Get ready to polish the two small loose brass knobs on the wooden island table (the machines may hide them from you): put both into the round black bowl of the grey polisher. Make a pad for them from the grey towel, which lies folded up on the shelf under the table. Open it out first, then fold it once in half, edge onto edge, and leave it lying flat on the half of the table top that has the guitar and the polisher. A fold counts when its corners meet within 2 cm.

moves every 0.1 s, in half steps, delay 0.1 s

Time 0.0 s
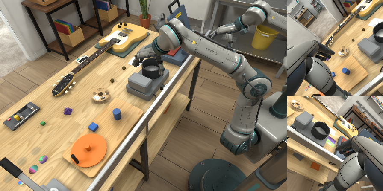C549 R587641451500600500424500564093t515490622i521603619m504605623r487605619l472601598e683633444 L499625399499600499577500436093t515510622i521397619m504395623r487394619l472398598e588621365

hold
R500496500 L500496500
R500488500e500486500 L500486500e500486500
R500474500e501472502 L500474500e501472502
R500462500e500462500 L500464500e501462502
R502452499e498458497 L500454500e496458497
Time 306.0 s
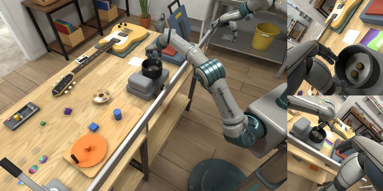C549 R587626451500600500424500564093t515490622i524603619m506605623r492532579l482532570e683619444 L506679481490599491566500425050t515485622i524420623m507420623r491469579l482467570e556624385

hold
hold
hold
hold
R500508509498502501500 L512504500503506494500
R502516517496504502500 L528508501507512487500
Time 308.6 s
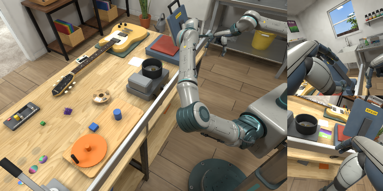C549 R593663473480596479441505580093t515490622i524603619m506605623r492532579l482532570e702643460 L563623463543570557502562422050t515485622i524420623m507420623r491469579l482467570e532633336

R506532506493506504500 L530428438530510504500e470550471
R507532505493504504500 L524434436529510502500e478544473
R507526505495504503500 L520446445525508504500e484538479
R506518503496504502500 L517460456518506504500e490528485
R504510503 L510478476510504501500
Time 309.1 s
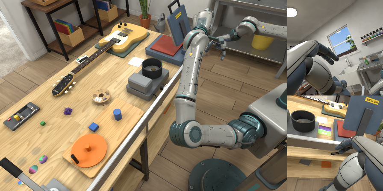C549 R595671474476594475444508583093t515490622i524603619m506605623r492532579l482532570e705647461 L569606448545557569494579439050t515485622i524420623m507420623r491469579l482468570e526644329

hold
hold
R500500500 L498500501
hold
R499504498 L500504500
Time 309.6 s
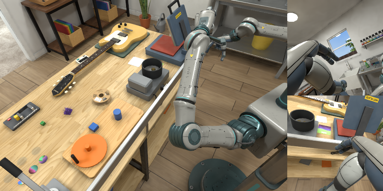C549 R595671475476594475444508583093t515490622i524603619m506605623r492532579l482532570e706647461 L569605447545556570493580441050t515485622i524420623m507420623r491469579l482468570e526644329

R500510500e499512503 L500510500e499510498
R501516502e501520502 L500516500e500518500
R500522500e500524500 L500522500e500524500
R500528500e500530500 L500528500e500530500
R500534500e500536500 L500534500e500534500
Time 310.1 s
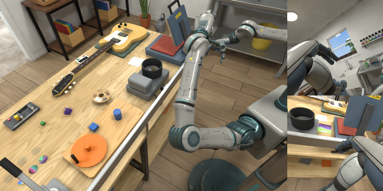C549 R595675475476594475444508583093t515490622i524603619m506605623r492532579l482532570e706651461 L569609447545556570493580441050t515485622i524420623m507420623r491469579l482468570e526648329

R500540500e500540500 L498540501e500540500
R500544500e500542500 L500546500e499542498
R500552500e503544501 L500552500e498546496
R500546500e502540499 L500544500e499542498
R500540500e500540500 L500540500e500540500
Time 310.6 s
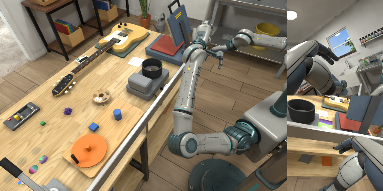C549 R595689475476594475444508583093t515490622i524603619m506605623r492532579l482532570e706664461 L569622447545555570493580441050t515485622i524420623m507420623r491469579l482468570e526661328

R500538500e500540500 L502538499e500540500
R500540500e500540500 L500540500e500540500
R500540500e500540500 L500540500e500540500
R500542500e500542500 L500542500e500542500
R500542500e500542500 L500542500e500542500
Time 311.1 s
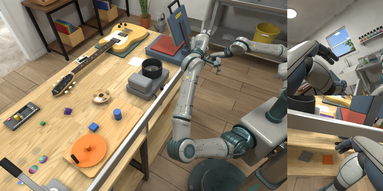C549 R595700474476594475444508583093t515490622i524603619m506605623r492532579l482532570e706675461 L569633447545556570493580441050t515485622i524420623m507420623r491469579l482468570e526672328

R500542500e500542500 L500544500e500542500
R500540500e500540500 L500540500e500540500
R500538500e500540500 L500538500e500538500
R500536500e500538500 L500536500e500538500
R500538500e500538500 L500538500e500538500
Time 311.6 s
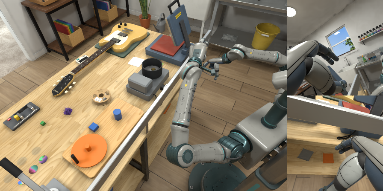C549 R595710475476594475444508583093t515490622i524603619m506605623r492532579l482532570e706685461 L569644447545556570493580441050t515485622i524420623m507420623r491469579l482468570e526681328

R500540500e500540500 L500540500e500540500
R498542501e500540500 L500542500e500540500
R500542500e500542500 L500542500e500542500
R500538500e500540500 L500538500e500540500
R500540500e500540500 L500540500e500540500
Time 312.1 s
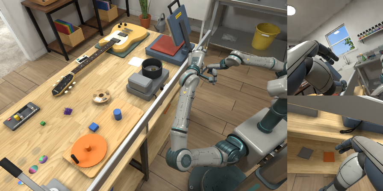C549 R595721475476594475444508583093t515490622i524603619m506605623r492532579l482532570e706695461 L569655447545556570493580441050t515485622i524420623m507420623r491469579l482468570e526692328

R500540500e500540500 L501538502e500538500
R500540500e500540500 L500538500e500540500
R500540500e502540499 L500542500e499542498
R500540500e500540500 L500542500e499542498
R500538500e500540500 L500538500e500538500
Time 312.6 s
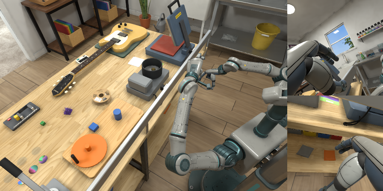C549 R595732475476594475444508583093t515490622i524603619m506605623r492532579l482532570e706707461 L569666447545556570493580441050t515485622i524420623m507420623r491469579l482468570e526703328

R500538500e500540500 L500538500e500540500
R500540500e500540500 L500540500e500540500
R500540500e500540500 L500540500e500540500
R500540500e502540499 L500540500e500540500
R500540500e500540500 L500540500e500540500
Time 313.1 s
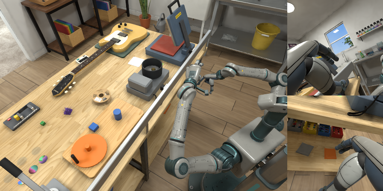C549 R595743475476594475444508583093t515490622i524603619m506605623r492532579l482532570e706717461 L569677447545556570493580441050t515485622i524420623m507420623r491469579l482468570e526714328

R500540500e500540500 L500540500e500540500
R500540500e500540500 L500538500e500540500
R500542500e500540500 L500540500e500540500
R500538500e500540500 L500538500e500540500
R500540500e500540500 L500540500e500542500
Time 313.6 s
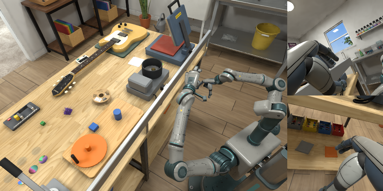C549 R595754475476594475444508583093t515490622i524603619m506605623r492532579l482532570e706728461 L569688447545556570493580441050t515485622i524420623m507420623r491469579l482468570e526725328

R500542500e500542500 L500542500e500542500
R500542500e500542500 L500542500e501542497
R500540500e500542500 L500542500e502542499
R500538500e500542500 L500538500e500542500
R500532500e499538498 L500532500e501538502
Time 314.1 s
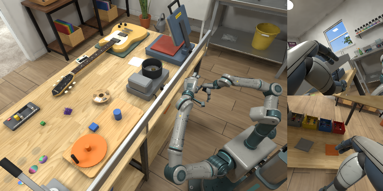C549 R595766475476594475444508583093t515490622i524603619m506605623r492532579l482532570e706742461 L569700447545556570493580441050t515485622i524420623m507420623r491469579l482468570e526739329

R500528500e499532498 L500528500e501532502
R500520500e500524500 L500520500e500524500
R500514500e500514500 L500514500e500514500
hold
hold
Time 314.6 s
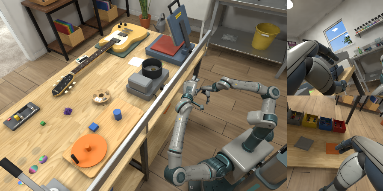C549 R595771475476594475444508583093t515490622i524603619m506605623r492532579l482532570e705748461 L569705447545556570493580441050t515485622i524420623m507420623r491469579l482468570e526744329

hold
R500504500 L500504500
R500512500e500512500 L500512500e499512498
R500520500e500522500 L500520500e500522500
R500528500e500530500 L498528501e500530500
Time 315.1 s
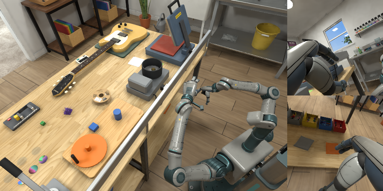C549 R595773475476594475444508583093t515490622i524603619m506605623r492532579l482532570e705750461 L569707447545556570493580441050t515485622i524420623m507420623r491469579l482468570e526746329

R500538500e500538500 L500538500e500538500
R500546500e500544500 L500546500e499544498
R500552500e503546501 L500552500e498548496
R500550500e503544501 L500548500e498546496
R500548500e501544502 L500546500e499544498
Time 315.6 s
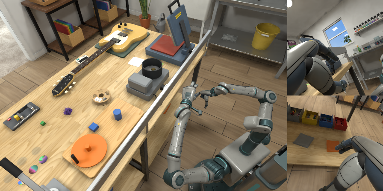C549 R595786474476594475444508583093t515490622i524603619m506605623r492532579l482532570e706761461 L569719447545555570493580441050t515485622i524420623m507420623r491469579l482468570e526758328

R500542500e500542500 L500542500e500540500
R500538500e500540500 L500540500e500540500
R500540500e500540500 L500540500e500540500
R500540500e500540500 L500540500e500540500
R500542500e500540500 L500542500e500542500
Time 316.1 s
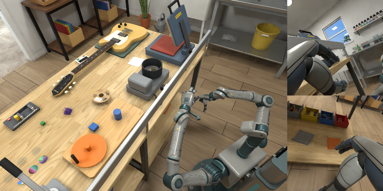C549 R595796474476594475444508583093t515490622i524603619m506605623r492532579l482532570e706771461 L569730447545556570493580441050t515485622i524420623m507420623r491469579l482468570e526767328

R500540500e500540500 L500540500e500540500
R500538500e500540500 L500538500e500540500
R500540500e500540500 L500540500e500540500
R500540500e500540500 L500540500e500540500
R500542500e500540500 L500540500e500540500
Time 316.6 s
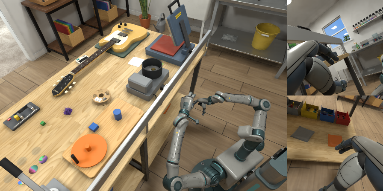C549 R595807474476594475444508583093t515490622i524603619m506605623r492532579l482532570e706782461 L569741447545556570493580441050t515485622i524420623m507420623r491469579l482468570e526778328

R500538500e500538500 L502538499e500538500
R500538500e500538500 L500540500e500538500
R500538500e500538500 L500540500e500538500
R500540500e500540500 L500538500e500540500
R500540500e500540500 L500538500e500540500
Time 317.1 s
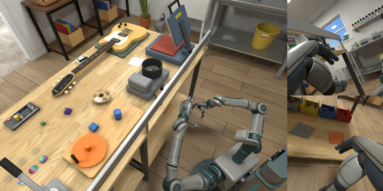C549 R595818474476594475444508583093t515490622i524603619m506605623r492532579l482532570e706792461 L569752447545556570493580441050t515485622i524420623m507420623r491469579l482468570e526789328

R500538500e500540500 L501538502e500538500
R500538500e500540500 L500540500e500540500
R500540500e500540500 L500540500e500542500
R500536500e500538500 L500536500e500538500
R500530500e499536498 L500530500e503534501
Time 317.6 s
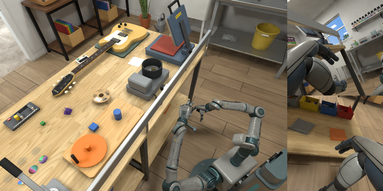C549 R595830474476594475444508583093t515490622i524603619m506605623r492532579l482532570e706805461 L569763447545556570493580441050t515485622i524420623m507420623r491469579l482468570e526802329

R500522500e499530498 L500522500e503528501
R500512500 L500512500e501516502
R500504500
L500502500
hold
hold
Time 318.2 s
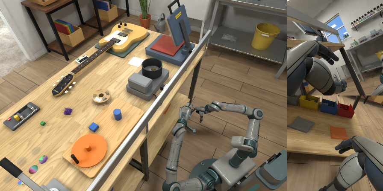C549 R595833474476594475444508583093t515490622i524603619m506605623r492532579l482532570e705809461 L569766447545556570493580441050t515485622i524420623m507420623r491469579l482468570e526806329

E493498
E473491
E447483
E432477
E437479
hold
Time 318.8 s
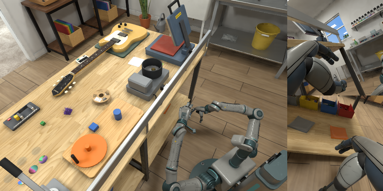C549 R595833475476594475444508583093t515490622i524603619m506605623r492532579l482532570e705810461 L569766447545556570493580441050t515485622i524420623m507420623r491469579l482468570e526806329

hold
hold
hold
hold
hold
hold
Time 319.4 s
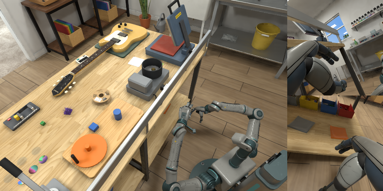C549 R595833475476594475444508583093t515490622i524603619m506605623r492532579l482532570e705810461 L569766447545556570493580441050t515485622i524420623m507420623r491469579l482468570e526806329

L499500501
L495498509501500496500
L484494523502498489500
L469490542504496481500e499490521
L447488563506494473500e501484531
L423488582507488466500e501484542
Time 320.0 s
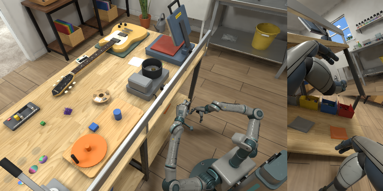C549 R595833474476594475444508583093t515490622i524603619m506605623r492532579l482532570e705809461 L565764454550549572503582442050t515485622i524420623m507420623r491469579l482468570e526805332

L396498599507478460500e499486554
L364514616507466455500e499488565
L333540626503452453500e502492574
L309574622496440455500e504500581
L295608607490432458500e507506586
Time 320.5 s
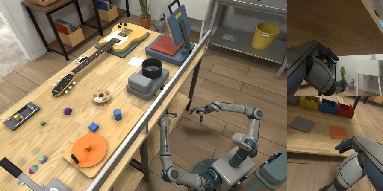C549 R595833475476594475444508583093t515490622i524603619m506605623r492532579l482532570e705809461 L529768484541527587549574454050t515485622i524420623m507420623r491469579l482468570e526801348

L279650592479420461500e510514594
L291682565469418466500e511526596
L325688528461422469500e514532590
L354704503454426467500e520536590
L395698481452436469500e524540583
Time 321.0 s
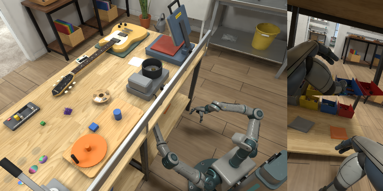C549 R595833475476594475444508583093t515490622i524603619m506605623r492532579l482532570e705809461 L475812501489546588590543489050t515485622i524420623m507420623r491469579l482468570e529806372

L431684468451446470500
L465662464454458470500
L489640465459466470500
L506616470467474471500
L516588477472482477500e527528539
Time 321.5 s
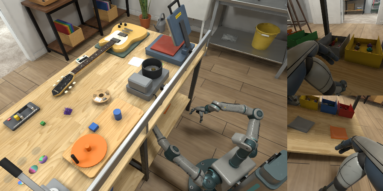C549 R595833475476594475444508583093t515490622i524603619m506605623r492532579l482532570e705810461 L462861491478582552597515517050t515485622i524420623m507420623r491469579l482468570e536821392

L518562484481488482500
L512534490488494489500
L505516494
hold
hold
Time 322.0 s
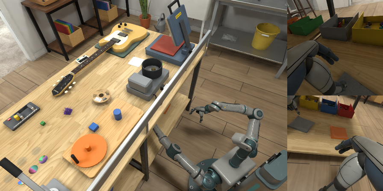C549 R595833474476594475444508583093t515490622i524603619m506605623r492532579l482532570e705809461 L465870488483589543597508522050t515485622i524420623m507420623r491469579l482468570e539823396

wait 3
L501500501
hold
hold
L499500501
hold
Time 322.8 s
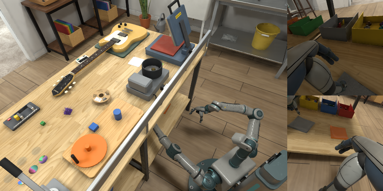C549 R595833475476594475444508583093t515490622i524603619m506605623r492532579l482532570e705809461 L465870489483589543597508522050t515485622i524420623m507420623r491469579l482468570e539823396

L500500500
Lt499501500i499497500m499502500
Lt499508501i497490499m499514495
Lt500517501i495482498m498529485
Lt500520500i494481496m500537470
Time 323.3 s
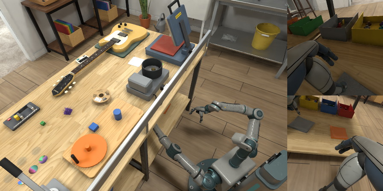C549 R595833475476594475444508583093t515490622i524603619m506605623r492532579l482532570e705809461 L465870489483589543597508522055t515493623i521410622m505435617r491469579l482468570e539824396

Lt501517498i495486496m501528470
Lt500510498
Lt500504499
Lm500501497
Lt500495500i499503501
L499512501t500494500i499504501
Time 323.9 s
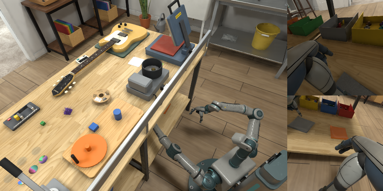C549 R595833475476594475444508583093t515490622i524603619m506605623r492532579l482532570e705809461 L465870489483589543597508522065t515510622i516396619m506463587r491469579l482468570e539824396

L499528504t500492500i500507502
L497538506499500499500t500489500i500510502
L497536506t500492500i500507502
L496536507t500488500i500506501
L497534509499500501500t500491500i500505501
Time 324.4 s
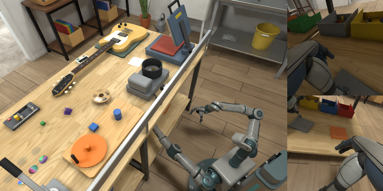C549 R595833475476594475444508583093t515490622i524603619m506605623r492532579l482532570e705809461 L464878490484589542597507521045t515496622i515408621m506463587r491469579l482468570e541832400

L499524504t500493500i500508501
Lt500501500i500508501
Lt500502500
Lt500501500
L500502500t500499500
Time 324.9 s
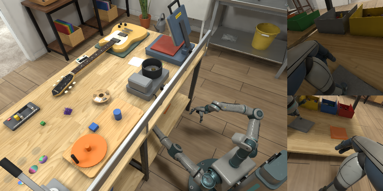C549 R595833474476594475444508583093t515490622i524603619m506605623r492532579l482532570e705809461 L464882491483589542597508521035t515490622i516417623m506463587r491469579l482468570e543835402

L500508500
L499516499t500498500
L499522499
L499522499
L500514500
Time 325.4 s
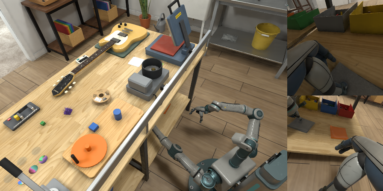C549 R595833474476594475444508583093t515490622i524603619m506605623r492532579l482532570e705809461 L464885490483589542597508521033t516488622i516418623m506463587r491469579l482468570e543837402

Lt499499500
hold
Lt498499500
Lt497499500
L500506500
L500500500t497497500i499506500
L504498501t498495500
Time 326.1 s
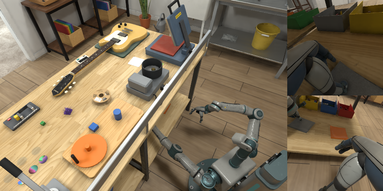C549 R595833474476594475444508583093t515490622i524603619m506605623r492532579l482532570e706809461 L464885490484589542597508521032t516487622i516418623m506463587r491469579l482468570e543837402

L510500501t499492500i500507500
L511500502t500491500i500505500
L513500501t499493500i500508500
L513502501t499495500i500510500
L511500502t499494500i500507500
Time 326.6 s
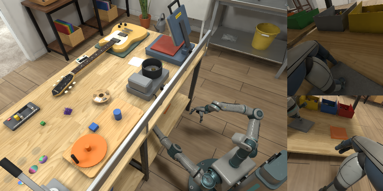C549 R595833475476594475444508583093t515490622i524603619m506605623r492532579l482532570e705809461 L466885491483589542597508521017t516478622i515427623m506463587r491469579l482468570e542834400

L513500504499500499500t500491500i500505499
L511500502t500497500i501504499
L510500504t500497500
L509500503t500497500i500498500
L507500501t500496500i499497501
